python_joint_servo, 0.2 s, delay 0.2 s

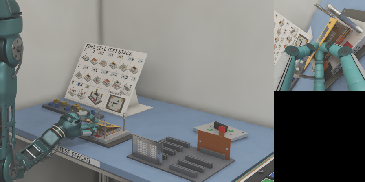R joints -45 -15 102 39 44 132, 457 203 52, 96 23 -18, -17 -7 -98, 0, tips 0 -10 153, 6 4 152, -6 4 152. Torso joints 635. Base. Camera -216 -1256 641, 49 83 -27, 86 -51 0
arm.servo_j([-0.786, -0.264, 1.774, 0.679, 0.769, 2.306])
arm.gripper.move(0.000)
arm.move_thumb(0.000, -0.010, 0.153)
arm.move_index(0.006, 0.004, 0.152)
arm.move_middle(-0.006, 0.004, 0.152)
torso.move(0.635)
base.move(0.000, 0.000, 0.000)

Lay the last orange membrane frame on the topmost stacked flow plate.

arm.gripper.move(0.014)
arm.move_thumb(0.000, -0.015, 0.153)
arm.move_index(0.012, 0.008, 0.153)
arm.move_middle(-0.014, 0.008, 0.153)
